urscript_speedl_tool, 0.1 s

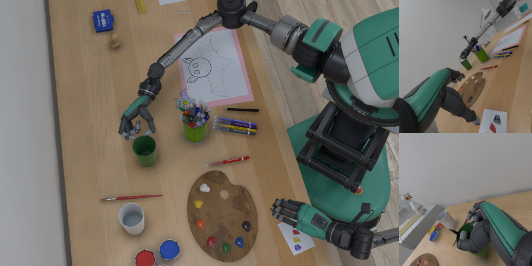R -185 1368 711, 28 35 -89, -95 -1 -31, 17, tips 17 24 106, 17 70 108, 6 44 74, -10 40 66, -22 39 60. L 261 1387 474, -42 87 27, 73 50 -47, 96, tips 15 12 123, 21 -106 124, 4 -106 125, -13 -107 122, -28 -104 102. Camera 1496, 0 88 47, 100 0 0

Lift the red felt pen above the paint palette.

speedl(in_tool([0.090, 0.000, -0.042, 0.10, -0.21, -0.07]), a=5) # right
rq_move(208) # right
set_thumb([0.000, 0.000, 0.000]) # right
set_index([0.000, 0.000, 0.000]) # right
set_middle([0.000, 0.000, 0.000]) # right
set_ring([0.000, 0.000, 0.000]) # right
set_little([0.000, 0.000, 0.000]) # right
speedl(in_tool([0.000, 0.000, 0.000, 0.00, 0.00, 0.00]), a=5) # left
rq_move(0) # left
set_thumb([0.000, 0.000, 0.000]) # left
set_index([0.000, 0.000, 0.000]) # left
set_middle([0.000, 0.000, 0.000]) # left
set_ring([0.000, 0.000, 0.000]) # left
set_little([0.000, 0.000, 0.000]) # left
